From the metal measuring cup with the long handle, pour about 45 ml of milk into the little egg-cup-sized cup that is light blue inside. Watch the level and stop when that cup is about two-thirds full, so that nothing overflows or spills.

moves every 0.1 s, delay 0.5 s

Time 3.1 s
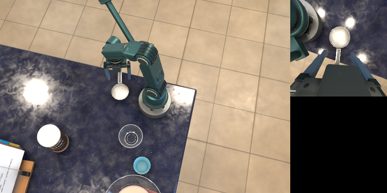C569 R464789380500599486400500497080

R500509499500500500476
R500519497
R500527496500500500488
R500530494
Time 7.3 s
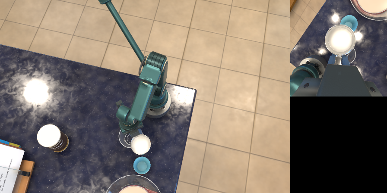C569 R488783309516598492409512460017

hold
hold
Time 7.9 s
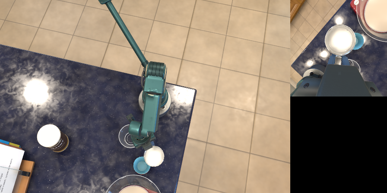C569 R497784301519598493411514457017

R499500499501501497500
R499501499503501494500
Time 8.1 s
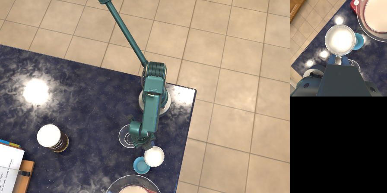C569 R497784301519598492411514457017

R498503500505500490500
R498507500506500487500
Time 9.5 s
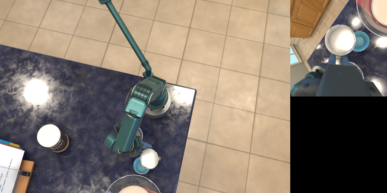C569 R495788300550586507422549462017

R499499499502500496500
R499498499502500496500
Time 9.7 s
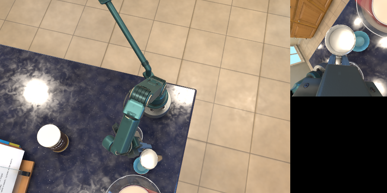C569 R495788300553585508423552463017

R498499499501500496500
R498499500501500496500
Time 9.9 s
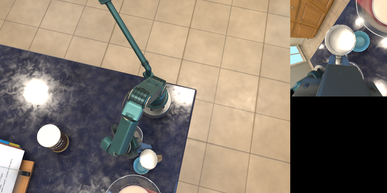C569 R495788300555583509424554464017

R498499500502500496500
R499499499502500496500
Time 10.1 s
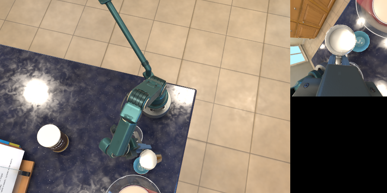C569 R495788300557582511426556464017

R499499499502500496500
R499499499502500496500
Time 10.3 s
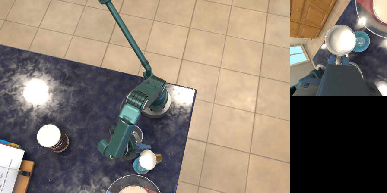C569 R495787300559580512427559465017

R499499499502500496500
R499499499501500496500
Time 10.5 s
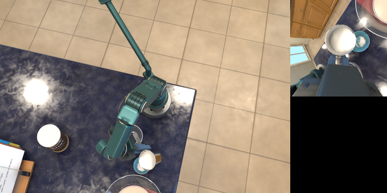C569 R494787300561579512428561465017

R499499499501500497500
R499499500501500497500
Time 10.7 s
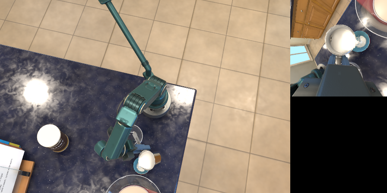C569 R494787300563577513430563466017

R499499500
R499499500501500498500
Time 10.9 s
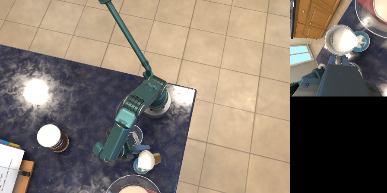C569 R494787299564575514432565467017

R499500499501500498500
hold
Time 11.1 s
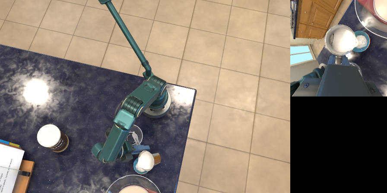C569 R494787299566573515433567468017

hold
R500499500
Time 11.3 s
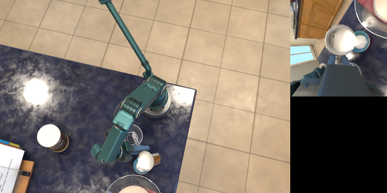C569 R494787299567572516434568468017

hold
hold
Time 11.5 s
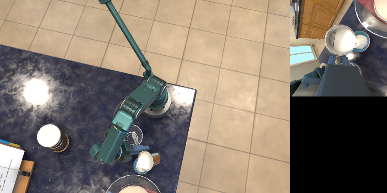C569 R493787299568572516435569469017

hold
R500500500500500499500
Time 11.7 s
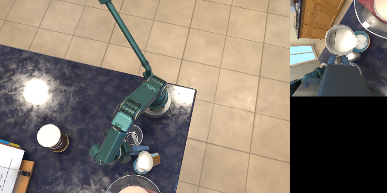C569 R493787299569571517436570469017

hold
hold
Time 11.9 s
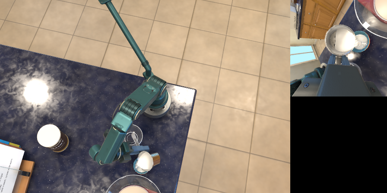C569 R493787299569571516436570469017

hold
R500500501499501501500
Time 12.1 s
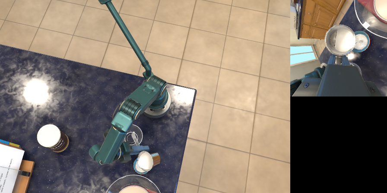C569 R493787299569571516436570469017

R501500501498501503500
R503501502496500508500
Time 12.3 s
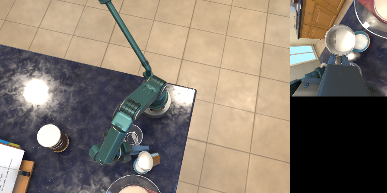C569 R493787299569570517436570469017

R504501502494500512500
R505502503492500516500
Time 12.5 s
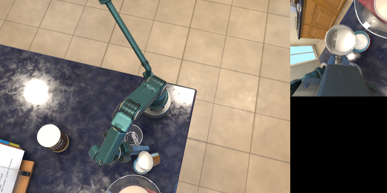C569 R493787299569570517436570469017

R505502503491500518500
R506502503490499519500
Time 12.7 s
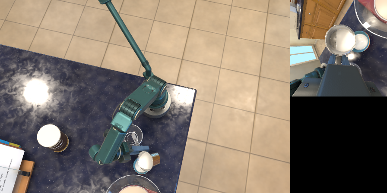C569 R493787299569571516435570469017

R506499503490499519500
R505494503491500519500
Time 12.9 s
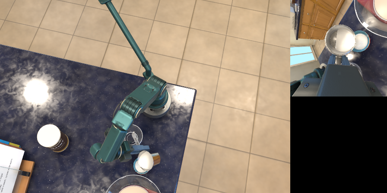C569 R494787300565575514432565467017

R504489503491500518500
R500488504491500516500
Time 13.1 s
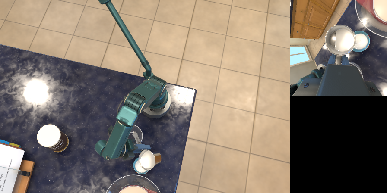C569 R495788300557582510425556465017

R494490508492501514500
R481492518495503510500
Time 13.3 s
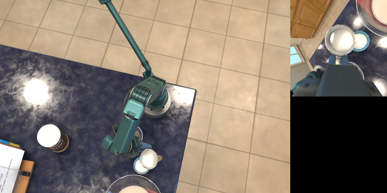C569 R496788301546588505419545461017

R468493529498504507500
R459494540499505506500
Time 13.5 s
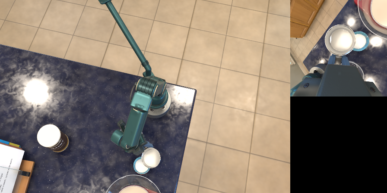C569 R497787301535594500415532459017

R457495546499506506500
R459496551499507508500
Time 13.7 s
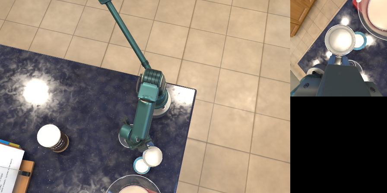C569 R497785302526597495412521458017

R462497555499507508500
R467498558500508507500
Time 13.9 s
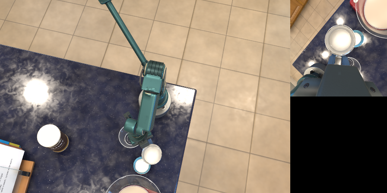C569 R493783305520598491410514459017

R472500560500508504500
R478502561501509502500
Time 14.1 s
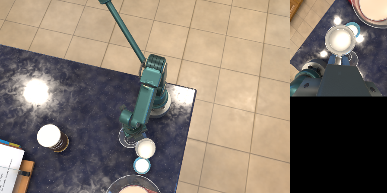C569 R486782312516598489408511462017

R482504562501509501500
R486508562501510501500
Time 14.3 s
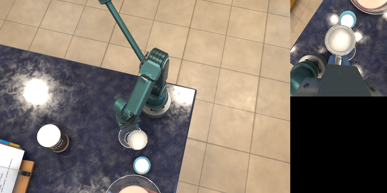C569 R479782321511599487406506466017

R489513563501511500500
R491521561501511500500
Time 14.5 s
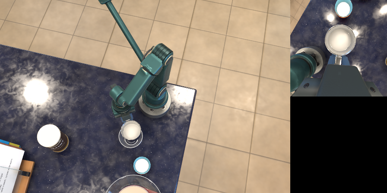C569 R473781332507599486404502470017

R493527558502510499500
R495533548502508500500
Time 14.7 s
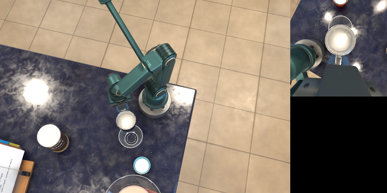C569 R469782342505599485403501476017

R497536537501506500500
R499534524
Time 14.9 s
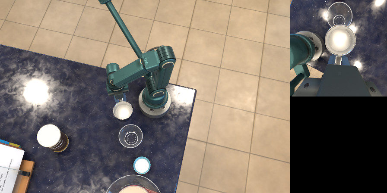C569 R467783353503599485402500482017

R500529514
R500521506
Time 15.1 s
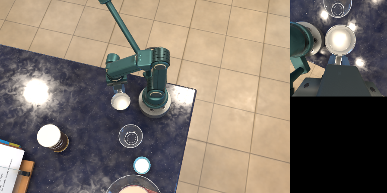C569 R465787364502599485401501489017

R500514503
R500507501500501500500
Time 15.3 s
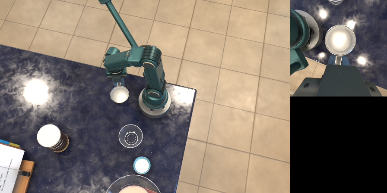C569 R464793372502599486400501494017

hold
hold
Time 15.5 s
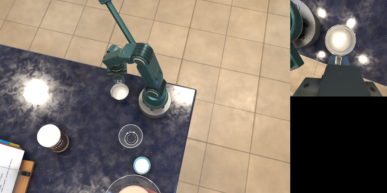C569 R464799376501599486400501495017

hold
R500501500500500500527
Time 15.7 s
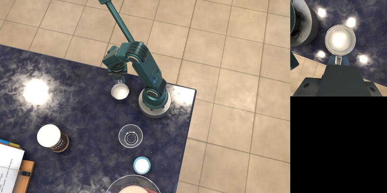C569 R464803377501599486400501495017

hold
hold
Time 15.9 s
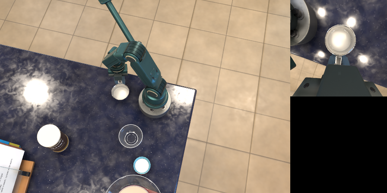C569 R464804377501599486400501496017

hold
R500497500
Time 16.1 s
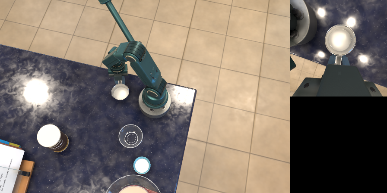C569 R464804377501599486400501496017

R500491502
R499480504500500500514
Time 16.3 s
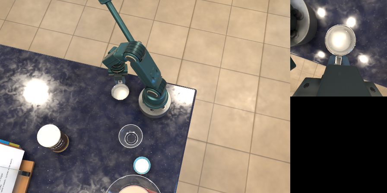C569 R464804377501599486400500496041

R499467507
R499457509500500500524
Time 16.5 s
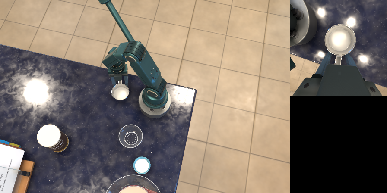C569 R464804377501599486400501496044

R500451510
R500455510
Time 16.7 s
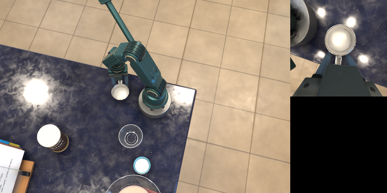C569 R464804377501599486400501496044

R500465508
R500478505
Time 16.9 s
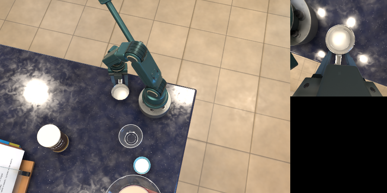C569 R464800378501599486400501496058

R501489502
hold
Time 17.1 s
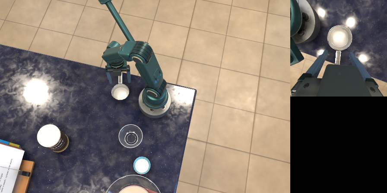C569 R464792380501599486400500496080

hold
hold
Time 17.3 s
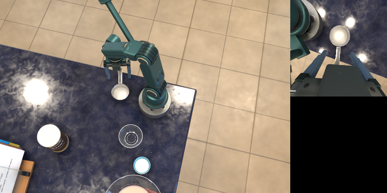C569 R464784381501599486400500496080

hold
hold
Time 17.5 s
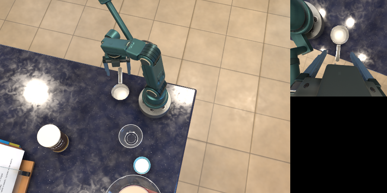C569 R464780382501599486400500496080

hold
hold
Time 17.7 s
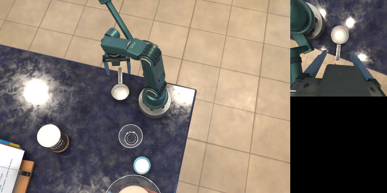C569 R464780382501599486400500496080

hold
hold
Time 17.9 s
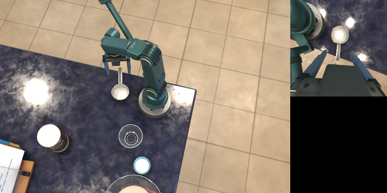C569 R464780382501599486400500496080

hold
hold
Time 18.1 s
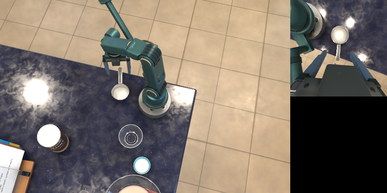C569 R464780382501599486400500496080

hold
hold
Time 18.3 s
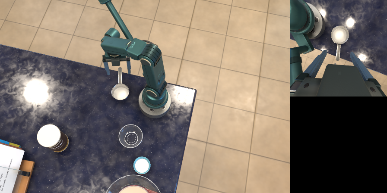C569 R464780382501599486400500496080

hold
hold
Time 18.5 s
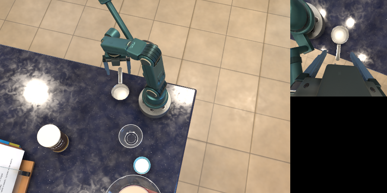C569 R464780382501599486400500496080

hold
hold
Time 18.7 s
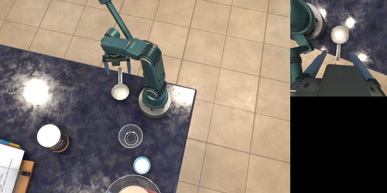C569 R464780382501599486400500496080

hold
hold
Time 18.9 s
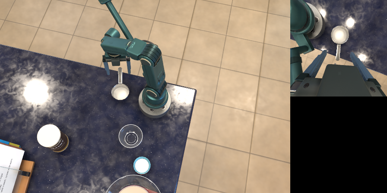C569 R464780382501599486400500496080

hold
hold
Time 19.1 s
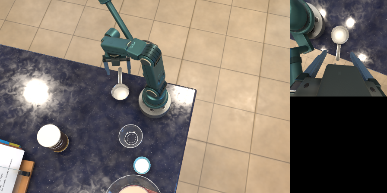C569 R464780382501599486400500496080

done
